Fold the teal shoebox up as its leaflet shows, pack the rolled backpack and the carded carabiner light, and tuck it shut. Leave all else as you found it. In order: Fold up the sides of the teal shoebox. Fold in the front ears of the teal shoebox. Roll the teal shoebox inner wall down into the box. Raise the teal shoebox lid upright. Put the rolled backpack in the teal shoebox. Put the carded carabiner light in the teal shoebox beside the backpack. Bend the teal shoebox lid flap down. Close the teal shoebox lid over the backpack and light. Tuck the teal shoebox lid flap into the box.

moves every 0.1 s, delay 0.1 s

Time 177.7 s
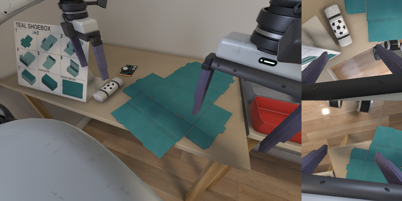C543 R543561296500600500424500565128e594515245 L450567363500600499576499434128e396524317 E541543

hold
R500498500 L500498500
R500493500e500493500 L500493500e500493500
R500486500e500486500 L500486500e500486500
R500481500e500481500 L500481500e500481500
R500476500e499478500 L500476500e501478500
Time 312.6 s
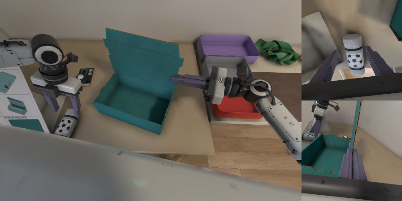C558 R523598339408517535535498594002e608589244 L419623313476595481596521484073e377538284 E512558

L499509487497502500500
L498509489497502500500
L497511491497501500500
L495514494
L495515496
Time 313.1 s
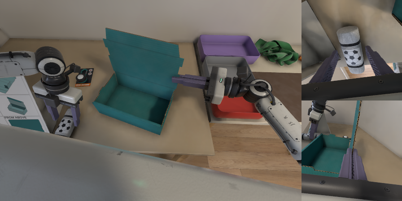C558 R522598339408517535535498594002e608589244 L418628307475594476596520480073e377540283 E512558

L496512497
L497508499
hold
L500501500
L501500500500500500494
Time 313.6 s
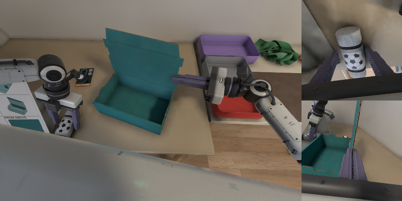C558 R522598339408517535535498594002e608589244 L416633306475594476596520480073e376541282 E512558

hold
L500500500
L500500500500501500494
L500500500500500500494
L500500500500500500494
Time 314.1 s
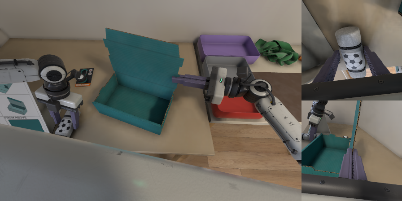C558 R522598339408517535535498594002e608589244 L417633306475594476596520479061e377541282 E512558

L500500501500500500494
L500500500
L500500500500500500494
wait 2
L501497501e499494501
L502493501e500496501
L503488501e499498499
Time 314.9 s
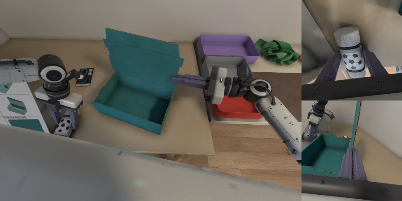C558 R523598339408517535535498594002e609589244 L417632306475594476596520479058e377540283 E512558

L504484501500500500500e499497499
L506478503e500494501
L508475504
L511474505500496499500
L513474505500493499500
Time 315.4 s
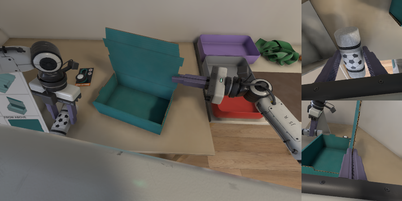C558 R522597339408517535535498594002e609589244 L420622307475594477596520480058e376537283 E512558

L515475505500490498500
L518476504501488497500
L519479502501487497500
L518482502501487497500
L518487503501487497500
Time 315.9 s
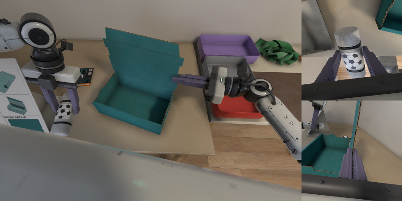C558 R522597339408517535535498594002e609589244 L428608309484595475599516499058e378535285 E512558

L519493505501487497500
L518497505501487498500
L517499503501487498500
L516500503501487497500
L516500503501487498500
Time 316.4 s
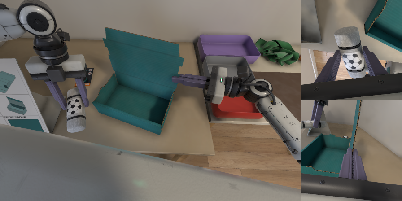C558 R522597339408517535535498594002e609589244 L438604311495596474596511525058e380534288 E512558

L515500503501487498500
L514500503501487498500
L514500504501487497500e500497501
L515500504501487497500
L515500504501487498500
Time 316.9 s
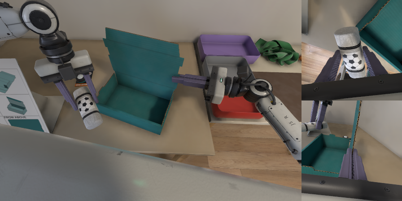C558 R523598339408517535535498594002e609589244 L447604313506597476587507548058e381534289 E512558

L515500504501487498500
L516500504501487498500
L516500503501487498500
L517500503501487498500
L518501504501487497500
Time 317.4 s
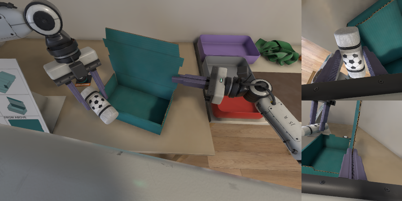C558 R522598339408517535535498594002e609589244 L455605315515597480572503569058e382534290 E512558

L519501504501487497500
L520500504501487498500
L523501505501489499500
L527502506500491499500
L532502506500492499500e519498520
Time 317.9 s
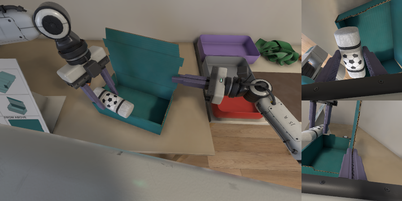C558 R523598339408517535535498594002e609589244 L467605318522597487553499584058e385535294 E512558

L536503505500493499500
L538503504500494499500
L536503504500494499500
L530504504500493499500
L523506503500493499500
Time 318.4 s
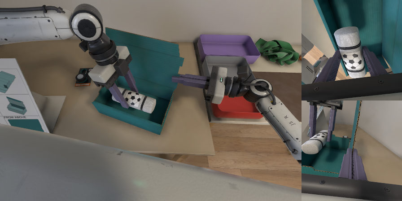C558 R522597339408517535535498594002e609589244 L486607320525596489542500591058e398535306 E512558

L514510502500496499500
L507514502
L504521502499499500500
L503526503498500500500
L502526502
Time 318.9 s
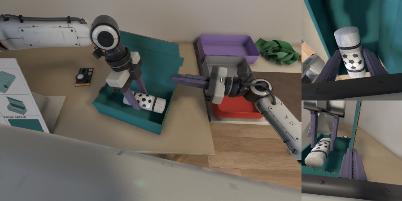C558 R523597339408517535535498594002e609589244 L494614322526596490535500594058e405539310 E512558

L500522501
L500516500500500501500e505503502
L501510500
L501505501500500500500
hold
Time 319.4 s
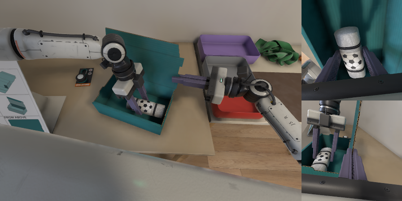C558 R522598339408517535535498594002e608589244 L494625322525596488536502593058e407544311 E512558

hold
L500499500
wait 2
L500503500
L500506500
L501507499
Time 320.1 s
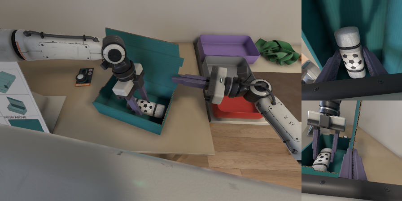C558 R522598339408517535535498594002e609589244 L494626322525596488535502593058e407544311 E512558

L501508499
L501509499
L501509499
L500508499
L500506500
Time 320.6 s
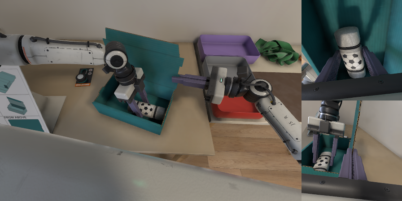C558 R522598339408517535535498594002e609589244 L495630322525596488535502593058e408547311 E512558

L500504500
L500503500500500500515
hold
hold
hold
hold
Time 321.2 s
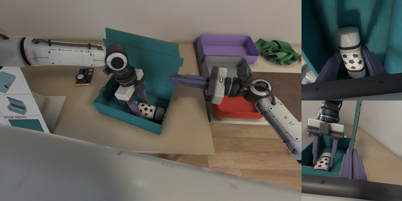C558 R522598339408517535535498594002e609589244 L495632322525596488536502593064e408547311 E512558

hold
hold
hold
L500495500
L499490499
L498484499501501501500
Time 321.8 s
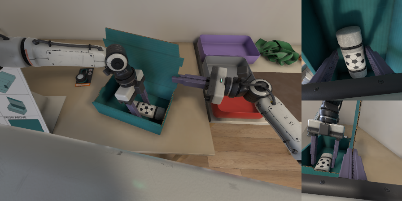C558 R522598339408517535535498594002e609589244 L495631322525596488536502593073e408547311 E512558

L497478498501501502500
L496469499501501502500
L494464500501501502500e496481500
L493468501502501503500e496480500
L492475502502502503500
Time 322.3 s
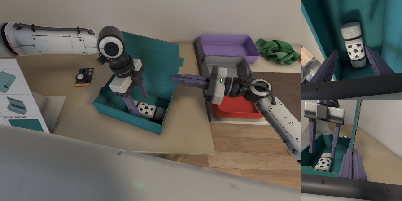C558 R522598339408517535535498594002e609589244 L493617321523597490537501593073e406540311 E512558

L489484503501505503500
L487491504501508503500
L482496505501511503500
L476498507501513503500
L472497509501513503500
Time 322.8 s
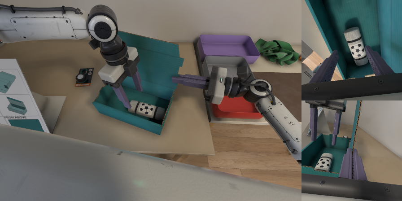C558 R522598339408517535535498594002e608589244 L486609323516598491548500588073e403535310 E512558

L470495511501513503500
L467495513501513504500
L465497513501513504500
L465499513501513503500e487495490
L464499513501513503500
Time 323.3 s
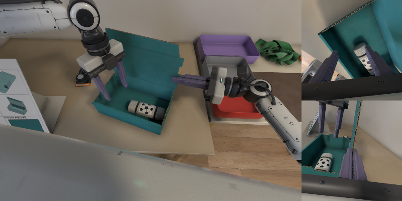C558 R522598339408517535535498594002e608589244 L468607329508599490568502573073e396534304 E512558

L465498513502513503500
L468498513502513503500
L473499517502513503500
L476501521502513502500
L476501523502513501500
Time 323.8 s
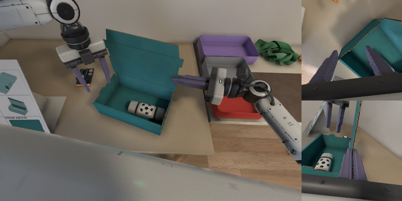C558 R523599339408517535535498594002e608589244 L450607337501600492585504553073e389533299 E512558

L476501524502513501500
L476503526502513501500
L476504528503513501500
L476504528503513502500
L476503527503513502500
